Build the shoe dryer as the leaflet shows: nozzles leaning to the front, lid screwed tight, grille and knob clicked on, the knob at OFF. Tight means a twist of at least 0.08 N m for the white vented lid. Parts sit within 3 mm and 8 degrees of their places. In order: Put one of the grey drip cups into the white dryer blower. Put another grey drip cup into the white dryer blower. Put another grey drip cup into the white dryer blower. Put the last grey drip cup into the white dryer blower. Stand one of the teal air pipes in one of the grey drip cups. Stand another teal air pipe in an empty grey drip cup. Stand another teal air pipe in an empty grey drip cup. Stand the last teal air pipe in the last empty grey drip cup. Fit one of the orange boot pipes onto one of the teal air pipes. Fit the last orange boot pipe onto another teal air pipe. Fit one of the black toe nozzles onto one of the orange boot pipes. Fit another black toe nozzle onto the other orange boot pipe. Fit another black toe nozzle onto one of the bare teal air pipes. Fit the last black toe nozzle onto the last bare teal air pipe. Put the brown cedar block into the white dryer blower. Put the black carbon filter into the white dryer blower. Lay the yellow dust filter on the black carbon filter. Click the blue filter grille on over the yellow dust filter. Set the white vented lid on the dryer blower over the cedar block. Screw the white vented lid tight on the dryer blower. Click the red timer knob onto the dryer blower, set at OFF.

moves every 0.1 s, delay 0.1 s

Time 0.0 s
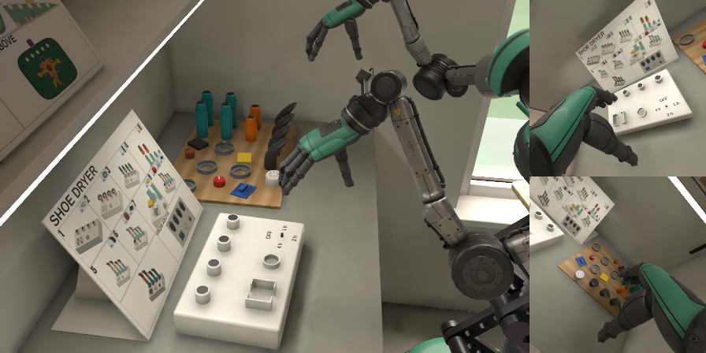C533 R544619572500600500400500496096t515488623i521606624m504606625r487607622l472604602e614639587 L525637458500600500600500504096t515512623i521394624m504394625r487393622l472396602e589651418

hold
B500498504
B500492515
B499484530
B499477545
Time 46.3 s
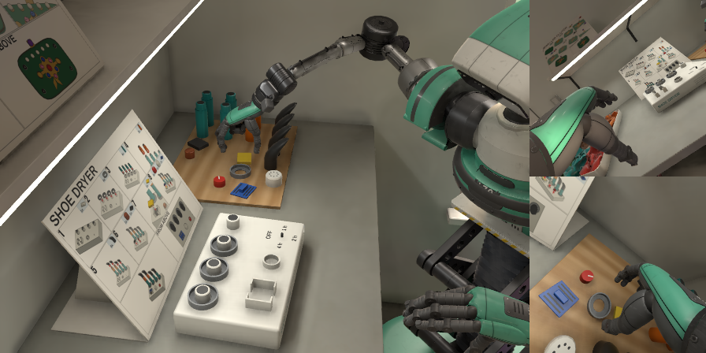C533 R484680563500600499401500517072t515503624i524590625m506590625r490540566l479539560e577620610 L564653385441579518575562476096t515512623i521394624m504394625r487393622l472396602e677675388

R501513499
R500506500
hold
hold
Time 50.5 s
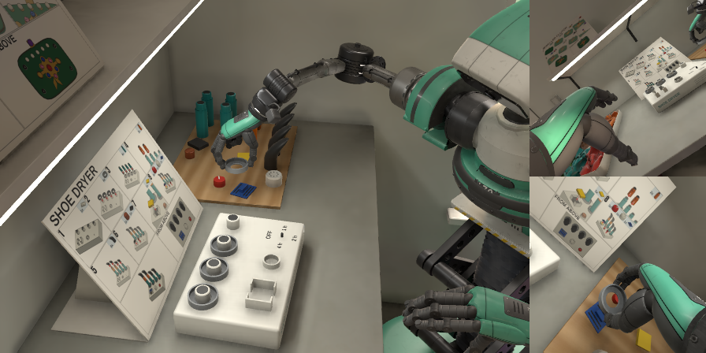C533 R483674534500600500400500497051t515513624i524580625m506580625r490542556l478542551e562636604 L564653385441579518575562476096t515512623i521394624m504394625r487393622l472396602e677675388

R501493453500494500500e470531468
R502495453500494500500e473525465
R502496454500495501500e475521463
R501498455500496500500e478518462
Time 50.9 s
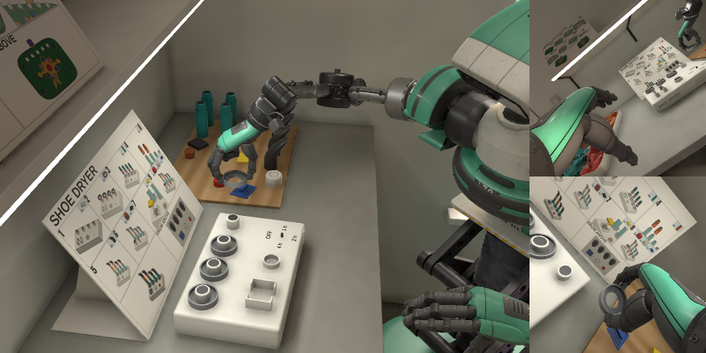C533 R484671515500600500401500488051t515513624i524580625m506580625r490542556l478542551e549650591 L564653385441579518575562476096t515512623i521394624m504394625r487393622l472396602e677675388

R500499457500497500500e480514463
R500498460500497501500
R500501465
R500501471499498500500
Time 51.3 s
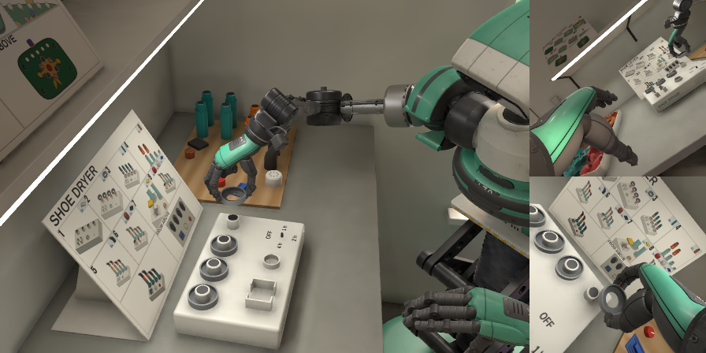C533 R483671497500600500401500483051t515513624i524580625m506580625r490542556l478542551e540656575 L564654385441579518575562476096t515512623i521394624m504394625r487393622l472396602e677675388

R500508482
R500513492
R500513498
R500508500
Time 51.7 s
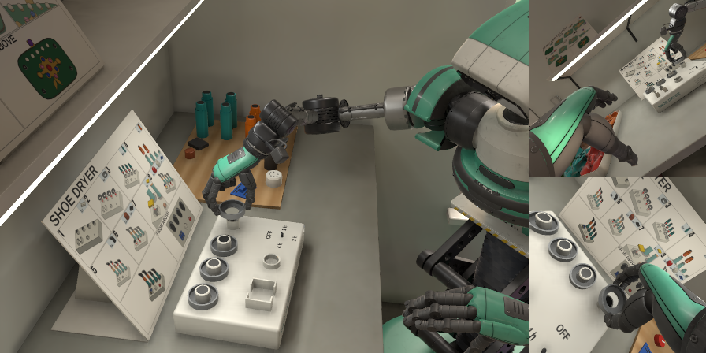C533 R483675490500600500402500482051t515513624i524580625m506580625r490542556l478542551e538658568 L564653385441579518575562476096t515512623i521394624m504394625r487393622l472396602e677675388

hold
hold
hold
R501500500
R501502501
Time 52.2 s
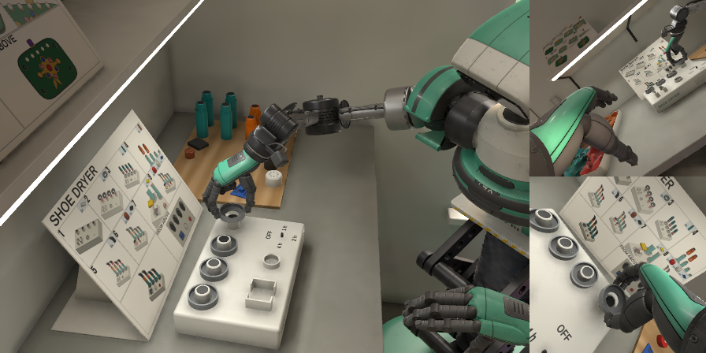C533 R483676490500600500402500482051t515513624i524580625m506580625r490542556l478542551e538659569 L564653385441579518575562476096t515512623i521394624m504394625r487393622l472396602e677675388

R501504501
R501505501
R501505501
R500505500
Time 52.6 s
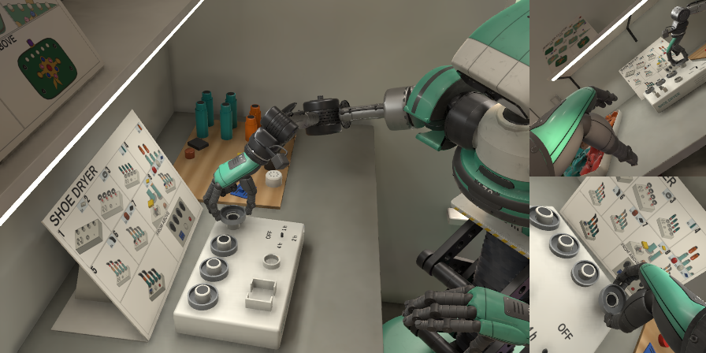C533 R483678490500600500402500482051t515513624i524580625m506580625r490542556l478542551e539659569 L564653385441579518575562476096t515512623i521394624m504394625r487393622l472396602e677675388

R500505500
R500505500
R500505500
R500505500
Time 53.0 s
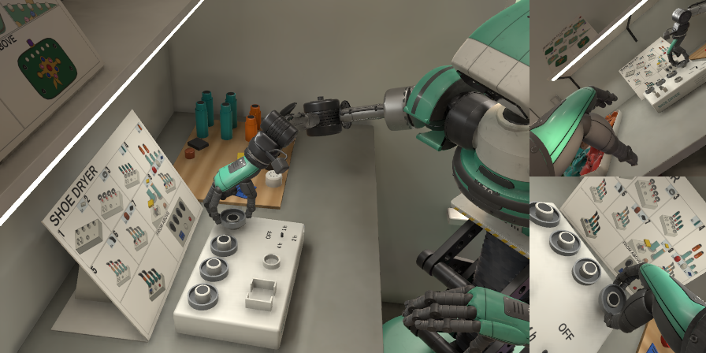C533 R483680490500600500402500482051t515513624i524580625m506580625r490542556l478542551e539660570 L564653385441579518575562476096t515512623i521394624m504394625r487393622l472396602e677675388

R500505500
R500505500
R500505500
R500505500
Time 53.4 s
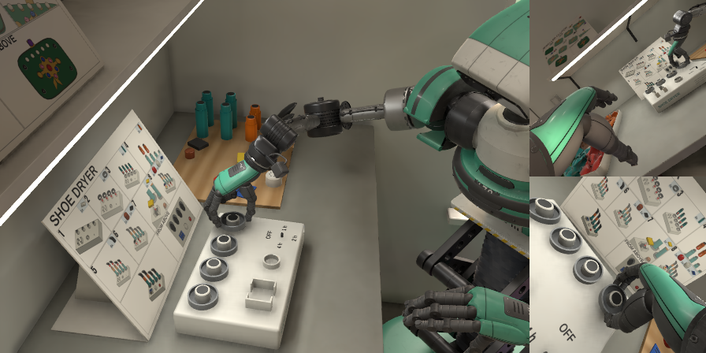C533 R483683490500600500402500482051t515513624i524580625m506580625r490542556l478542551e539661570 L564653385441579518575562476096t515512623i521394624m504394625r487393622l472396602e677675388

R500504500
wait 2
Rt501514499i499493500m500494499r500501500
Rt500505500i500498500m500498500r500501500
Rt500499500i500501500m500501500r500499500
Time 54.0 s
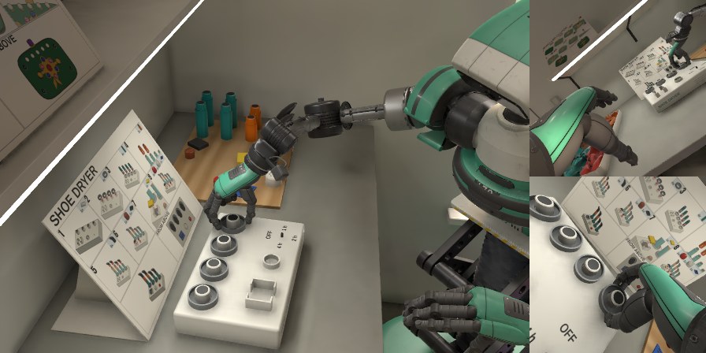C533 R483684490500600500402500482054t515512624i524581625m506580625r490542556l478542551e540661570 L564653385441579518575562476096t515512623i521394624m504394625r487393622l472396602e677675388

Rt500499500i500501500m500501500r500499500
Rt500498500i500502500m500502500
Rt500498500i500502500m500503500
Rt500495500i500506500m500506500r500500501l500499501
Rt500494500i500506500m500509500r500498503
Rm500509500r500499506l500499504
Rt501498500m500507500l500499504
Rr500500503l501499506
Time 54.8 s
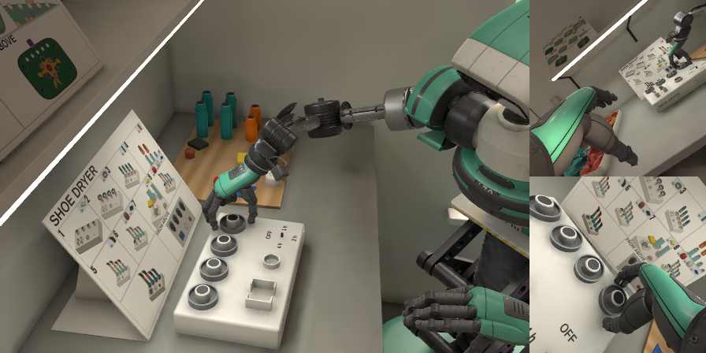C533 R483684490500600500402500482068t514505624i524588625m506589625r490540559l478541552e540661570 L564653385441579518575562476096t515512623i521394624m504394625r487393622l472396602e677675388

Rr500500502
Rr500500502l501499504
Rm500499500l500500502
Rr500500502
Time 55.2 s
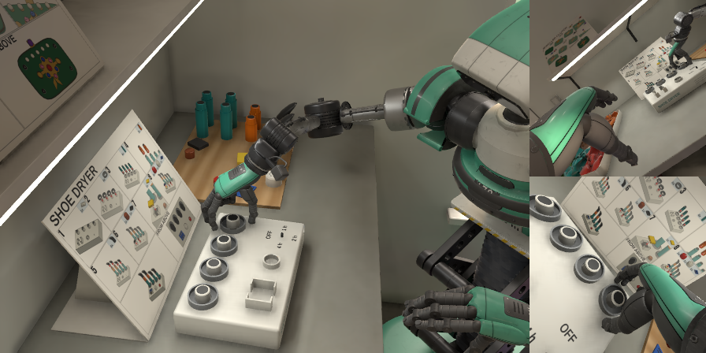C533 R483684490500600500402500482070t515505624i524588625m506592625r490541564l479539559e540661570 L564653385441579518575562476096t515512623i521394624m504394625r487393622l472396602e677675388

R500498500m500498500r500500502
R500493500
R500486501m500498500
R501474504m500498500
R501466510t500501500i500499500m500498500e497486502
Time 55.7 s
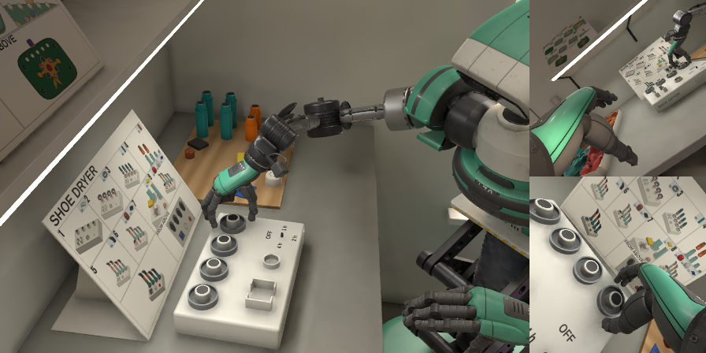C533 R483681490500600500402500482069t515505624i524588625m506590625r490541566l479539559e539661570 L564653385441579518575562476096t515512623i521394624m504394625r487393622l472396602e677675388

R498470523500502500500t500505500i499498500m500498500e501485513
R494480536500504500500t500502500i500499500e507487524
R493488544501504500500t500505500i500497500m500497500
R493489546500504500500t499500500i500499500m500499500
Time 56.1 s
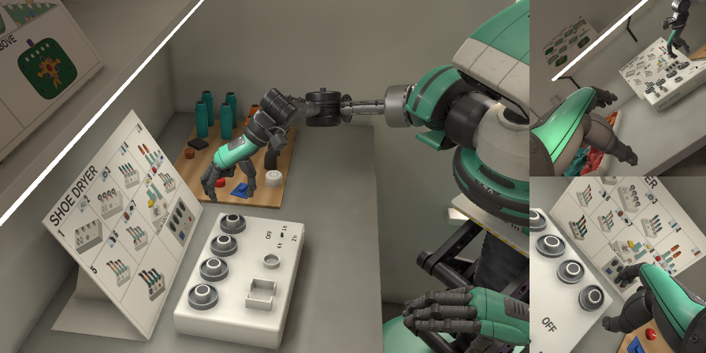C533 R482670499500600500401500485064t515508624i524587625m506588625r490541566l479539559e540655575 L564654385441579518575562476096t515512623i521394624m504394625r487393622l472396602e677675388

R494489547500504500500t500499500m500499500
R494489547500505500500t500499500m500499500
R493490546500505500500
R492491546500504499500m500500501
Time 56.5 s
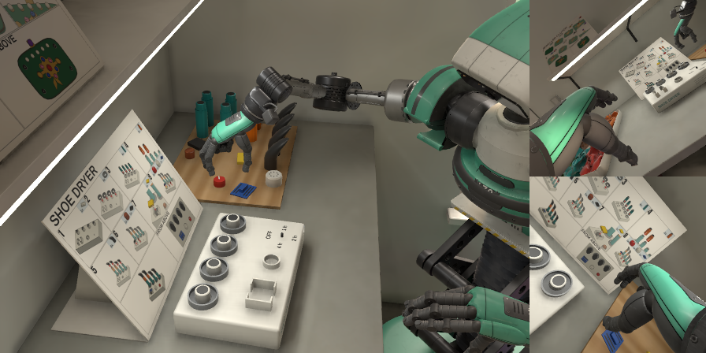C533 R480665519500600500400499491063t515508624i524586625m506586625r490541566l479539559e547650589 L564653385441579518575562476096t515512623i521394624m504394625r487393622l472396602e677675388

R491491546501504500500t500505500i500497500m500498500
R491491545501504500500t500501500i500499500m500499500
R491492545500504500500t500505500i500497500m500497499
R491492546500504500500t500501500i500499500m500499500
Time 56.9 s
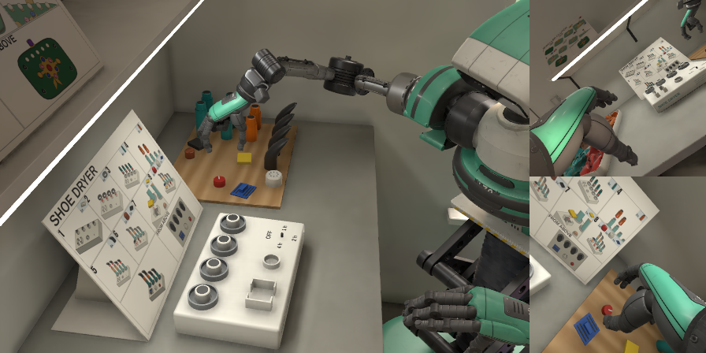C533 R476662538500600500400500497059t515511624i524584625m506584625r490541566l479539559e555642599 L564653385441579518575562476096t515512623i521394624m504394625r487393622l472396602e677675388

R490495546500504500500t500499500
R489498545500503500500t500499500
R487499545500503500500t500499500
R486499545500503500500t500501500e511492506
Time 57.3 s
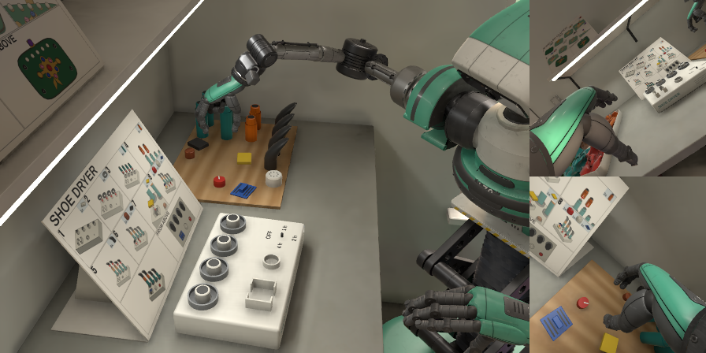C533 R472660558500600500400500502057t515511624i524583625m506583625r490541566l479539559e564632605 L564653385441579518575562476096t515512623i521394624m504394625r487393622l472396602e677675388

R486499545500504500500m500499500
R485498545t499500500
R484498546500503500500t500505500i500497500m500498500
R484499546500504501500t500500499i500499500m500499500
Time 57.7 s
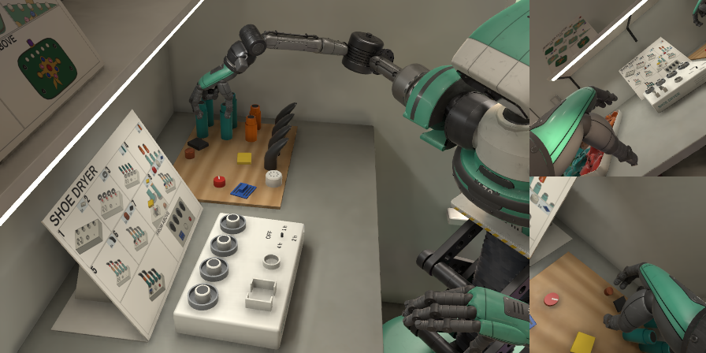C533 R466659577500600500400500507057t515511624i524583625m506583625r490541566l479539559e568629607 L564653385441579518575562476096t515512623i521394624m504394625r487393622l472396602e677675388

R484499545501504501500t500505500i500498500m500497500
R484499545501503500500t500499500m500499500
R484498545501503500500
R484498546501503501500
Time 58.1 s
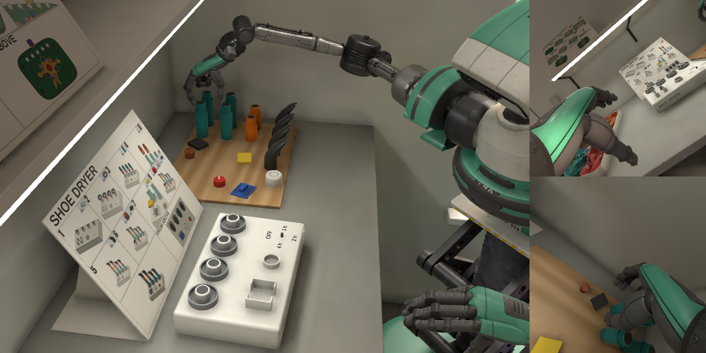C533 R460659596500600500401500512051t515515624i524581625m506581625r490541566l479539559e565632606 L564653385441579518575562476096t515512623i521394624m504394625r487393622l472396602e677675388

R486500543500503501500
R489504537500503500500
R493511524
R497516512
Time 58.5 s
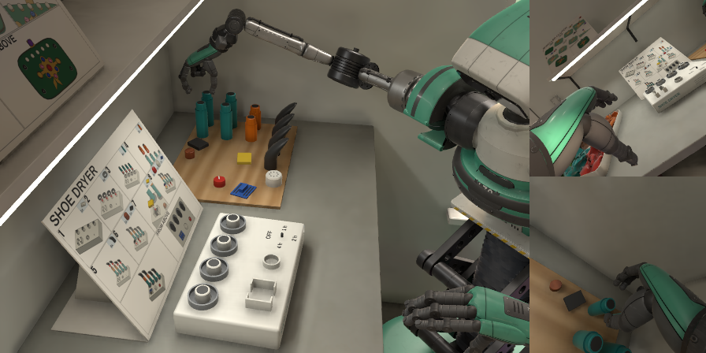C533 R454659614500600499401500516053t515513624i524581625m506581625r490541566l479539559e557639600 L564653385441579518575562476096t515512623i521394624m504394625r487393622l472396602e677675388

R499514504
R500509501
R500505499
hold
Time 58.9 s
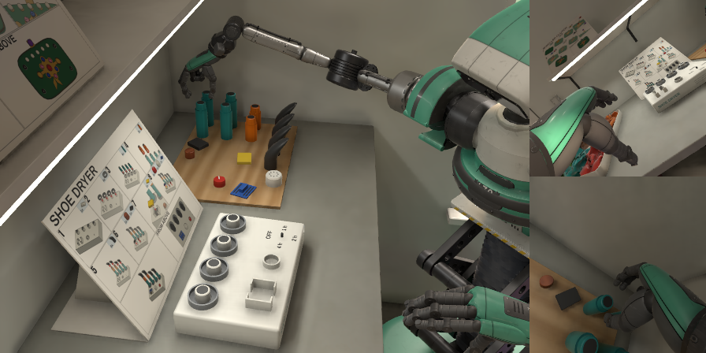C533 R454665617500600500401500516053t515513624i524581625m506581625r490541566l479539559e557639600 L564653385441579518575562476096t515512623i521394624m504394625r487393622l472396602e677675388

hold
hold
R501503499
R501508499
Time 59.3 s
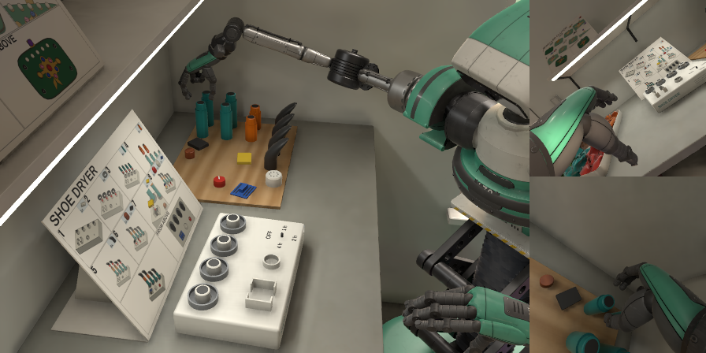C533 R454666617500600500401500516053t515513624i524581625m506581625r490541566l479539559e558639601 L564653385441579518575562476096t515512623i521394624m504394625r487393622l472396602e677675388

R502515499500501500500
R502518499
R501518499500500500500
R500515500
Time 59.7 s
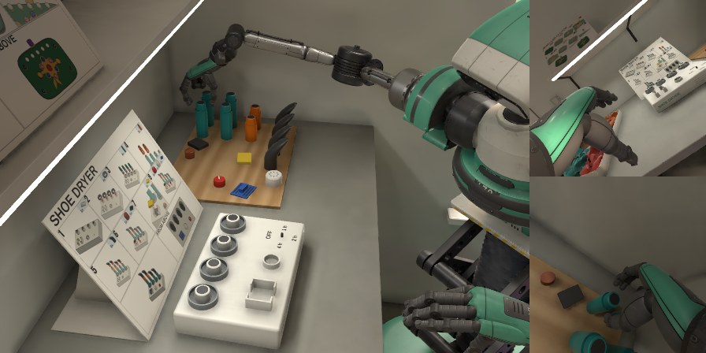C533 R454671617500600500401500517053t515513624i524581625m506581625r490541566l479539559e561637603 L564653385441579518575562476096t515512623i521394624m504394625r487393622l472396602e677675388

R500511500
R501507500
hold
hold
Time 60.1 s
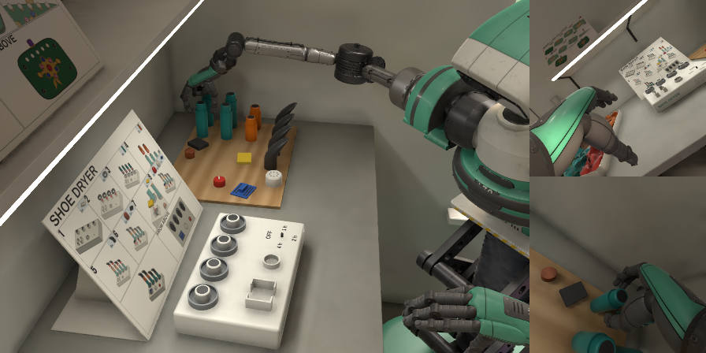C533 R454677616500600500401500517053t515513624i524581625m506581625r490541566l479539559e562636604 L564653385441579518575562476096t515512623i521394624m504394625r487393622l472396602e677675388

R500500500
Rt500505500i500494500m500494500
Rt500511500i500489500m500489500
Rt500512500i500488500m500488500
Rt500511500i500489500m500489500
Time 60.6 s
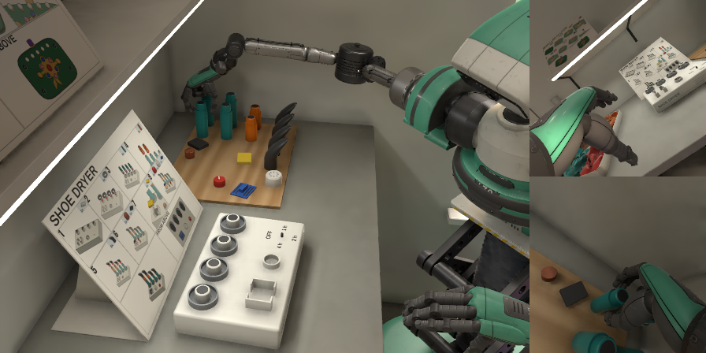C533 R454677616500600500401500517043t515517624i524575626m506576625r490541566l479539559e562636604 L564653385441579518575562476096t515512623i521394624m504394625r487393622l472396602e677675388

Rt500503500i500495500m500495500
Rt500503499i500498499m500498499
Rt501514496i499494498m500495497r500500498l500500498
Rt502524493i498490497m500491496r500500497
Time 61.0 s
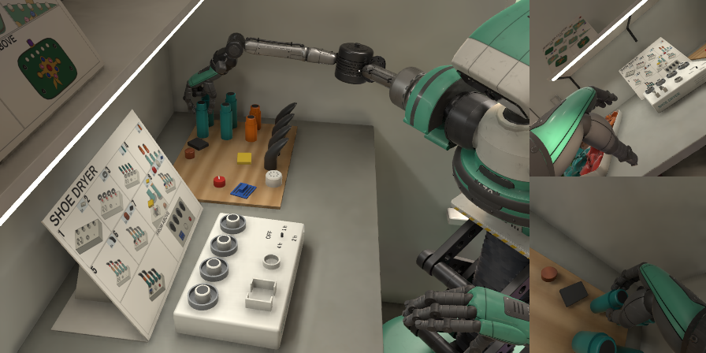C533 R454677616500600500401500517031t515522625i524568626m506568626r490541566l479539559e562636604 L564653385441579518575562476096t515512623i521394624m504394625r487393622l472396602e677675388

Rt503525492i498488497m499489496l501500497
Rt503525492i498486496m499487495r500500497
Rr500500497l501501498
Rt502524493l500500498
